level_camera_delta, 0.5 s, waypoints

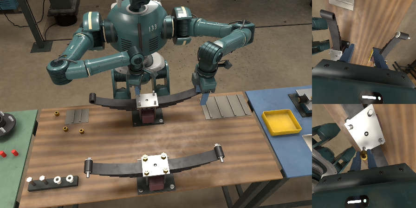R -78 834 775, 0 100 1, -16 1 -99, 18. L 181 692 615, 0 100 0, 14 0 -99, 57. Base. Camera 1004, 1 77 64, 100 -1 0

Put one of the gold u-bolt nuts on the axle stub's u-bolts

R499507500500502500482 L500500500499501501500 B499500500
